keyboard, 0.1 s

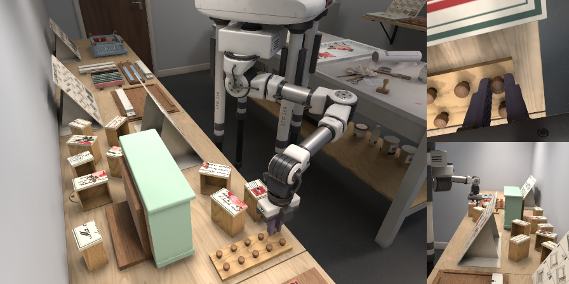R 177 681 571, 0 100 0, 90 0 45, 16. Base. Camera 718, 0 55 83, 100 0 0

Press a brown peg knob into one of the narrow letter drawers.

> r10 w1 x16
